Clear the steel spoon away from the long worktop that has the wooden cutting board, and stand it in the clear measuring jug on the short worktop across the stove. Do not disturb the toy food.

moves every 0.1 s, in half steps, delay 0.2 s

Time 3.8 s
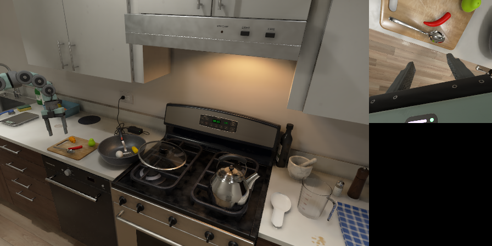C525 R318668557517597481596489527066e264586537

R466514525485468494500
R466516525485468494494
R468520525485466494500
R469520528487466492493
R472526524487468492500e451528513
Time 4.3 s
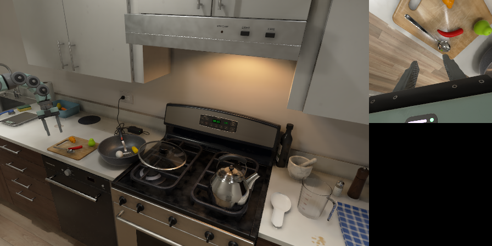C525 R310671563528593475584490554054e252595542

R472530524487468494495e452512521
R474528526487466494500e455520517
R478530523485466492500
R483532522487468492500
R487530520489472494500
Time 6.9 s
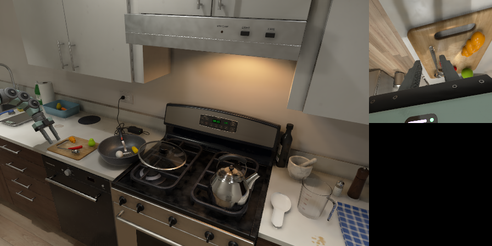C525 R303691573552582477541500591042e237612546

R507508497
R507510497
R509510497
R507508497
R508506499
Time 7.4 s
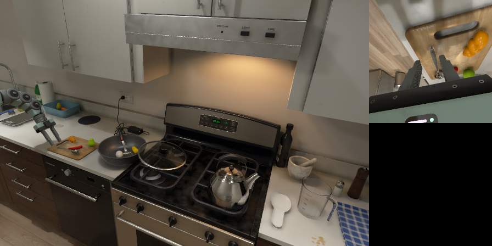C525 R305694571552582476542500591042e239612546

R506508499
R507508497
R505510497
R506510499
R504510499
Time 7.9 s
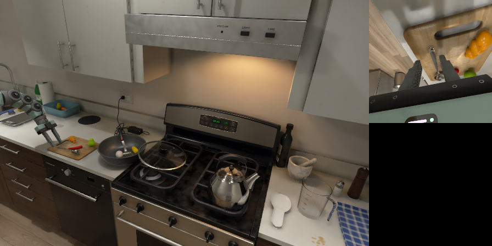C525 R306696571552582476542500591042e241613546

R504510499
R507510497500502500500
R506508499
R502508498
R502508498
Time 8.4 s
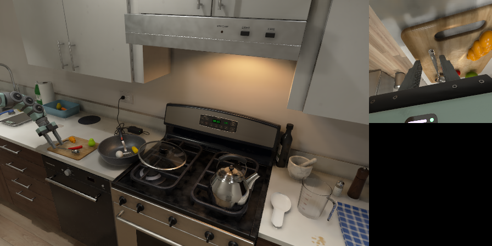C525 R308698570552582475542500591042e243614546

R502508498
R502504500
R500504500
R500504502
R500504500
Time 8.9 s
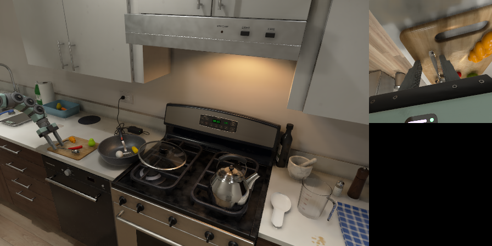C525 R308700570552582475542500591042e244615546

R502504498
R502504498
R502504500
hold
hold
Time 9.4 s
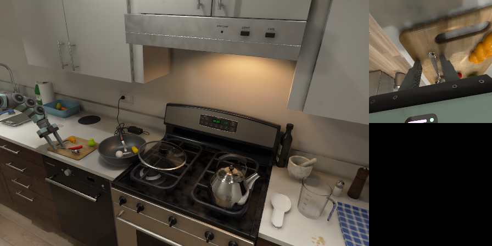C525 R308701570552582475542500591041e245615546

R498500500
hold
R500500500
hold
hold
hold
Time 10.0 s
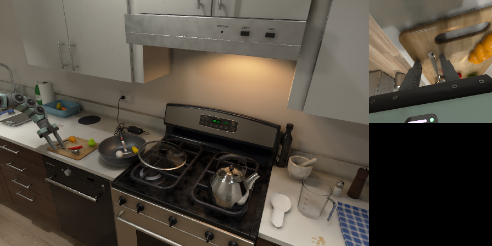C525 R308701570552582476542500591042e245615546

hold
R504498501
R508496499500498500494
R512498500
R510500500500498500500
R514498498
R510500500502498500494
R512500500
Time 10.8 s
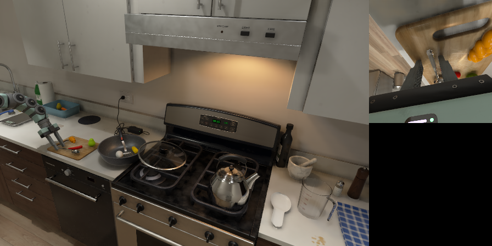C525 R311700570552582476541500591036e247614546

R510500498500498500500
R512500498
R508502499
hold
hold
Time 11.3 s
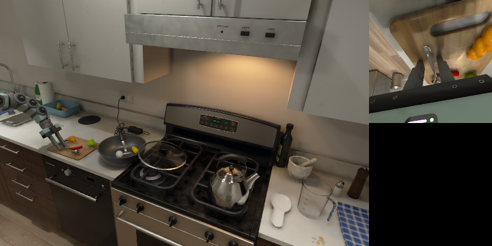C525 R314701569552582477540500592030e249614545

R500500500
hold
R500500500500500500470
hold
hold
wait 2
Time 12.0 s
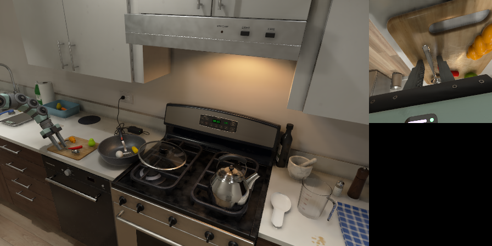C525 R314701570552582477540500592030e249614545

hold
hold
hold
hold
hold
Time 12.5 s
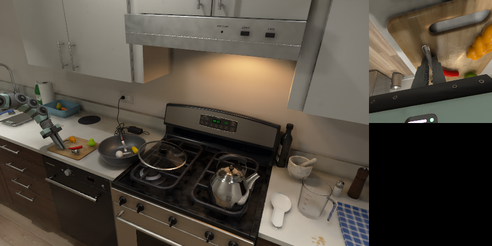C525 R314701570552582477540500592010e249614546

R500490500
R500480498
R500464500
R502452498500500498500
R501440496e480444509
R501430492
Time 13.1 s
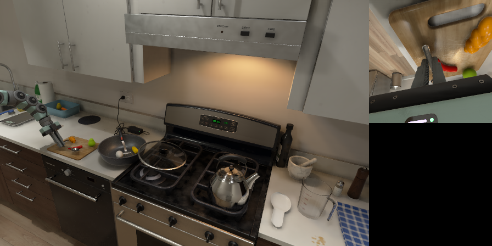C525 R314693569553582478540499592010e246606547

R502426488498508500500
R504424484498514500500
R508422485498518500500
R509424481496518499500
R516424478498518498500
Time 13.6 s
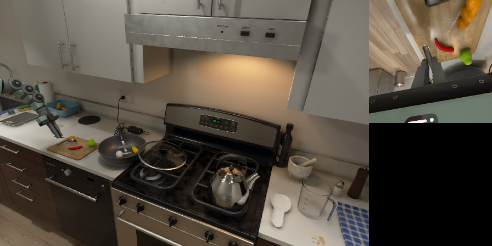C525 R315675566550583474546499589010e244589549

R516424474498520498500
R517426470498520500500
R519428469498520500500
R519430467498520500500
R522432465498518500500
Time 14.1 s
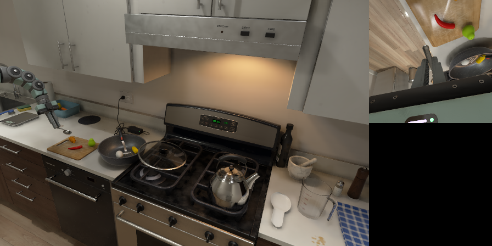C525 R318656559545583466561499580010e247578548

R524434459496518499500
R527438458496520497500
R527444454498520500500
R529450454498518500500
R527456458498516500500
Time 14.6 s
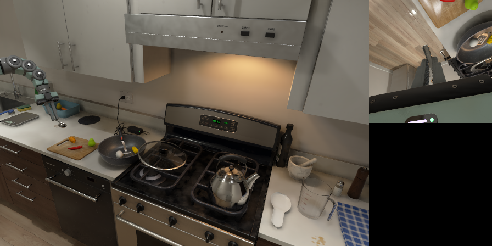C525 R325638548538582458574500567010e253569546

R521466467498512500500
R516476474498508500500
R511484479498506500500
R506492489
hold
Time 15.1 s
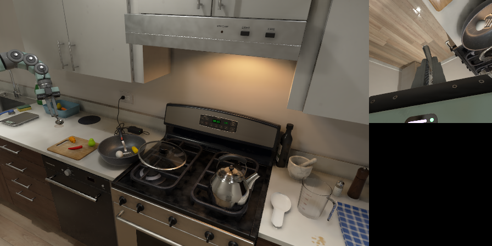C525 R329631541535582454579500561010e259565543

hold
hold
B500498500
B499494500
B499490500
B499486500
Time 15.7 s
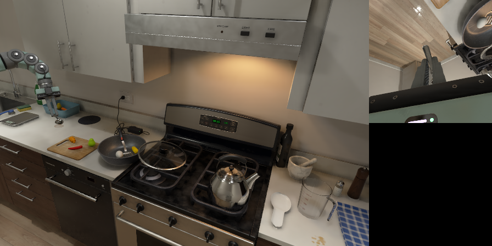C525 R330631540535582454579500561010e260565543

B498483500
B498479500
B498475500
B497471499
B497467499
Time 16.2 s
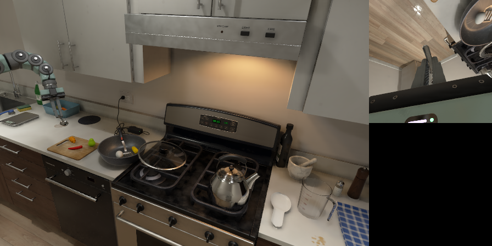C525 R340631536535582454579500561010e270565539

B496464500
B496461500
B496457500
B496454500
B495451499
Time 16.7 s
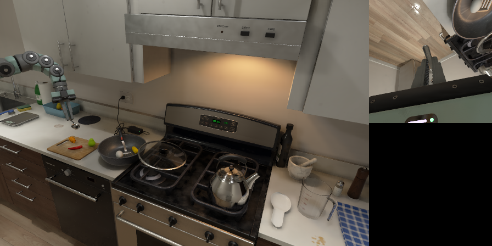C525 R360631528535582454580500561010e289565531

B495448499
B495445500
B494443500
B494441499
B494438499
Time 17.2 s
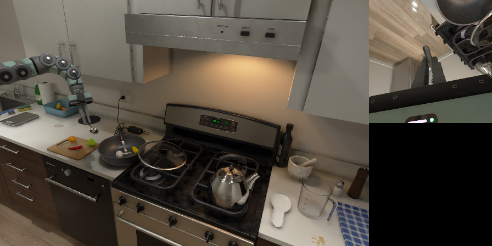C525 R387631517535582454580500560010e317565520

B494436500
B494434500
B493432499
B493431499
B493430499
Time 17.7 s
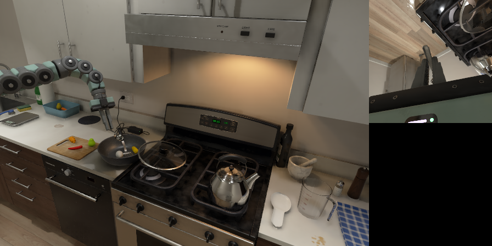C525 R421631502535582454580500560010e351565506

B493429500
B493428500
B493427499
B493426499
B493426499
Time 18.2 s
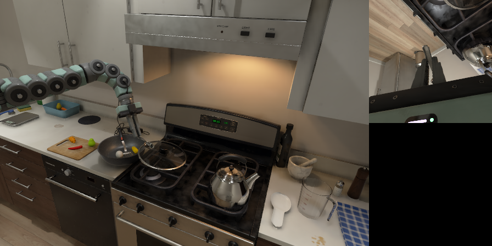C525 R463631485534582454580500560010e388565490

B493426500
B493427500
B493427499
B493428499
B493428499
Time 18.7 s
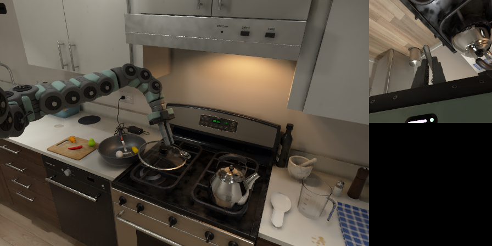C525 R501631469534582454580500560010e427565474

B493429500
B493431500
B493432499
B494434499
B494436500
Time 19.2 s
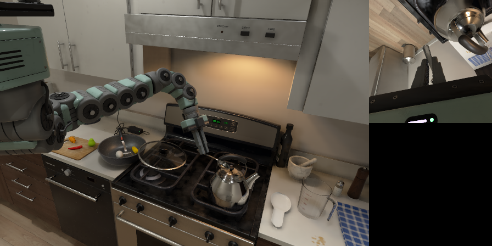C525 R534631455534582454580500560010e464565458

B494438500
B494439499
B494442499
B495445500
B495448500
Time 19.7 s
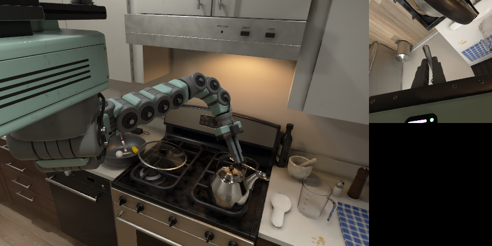C525 R566631441534582454580500559010e496565445

B495450499
B495453499
B496457500
B496460500
B496463500
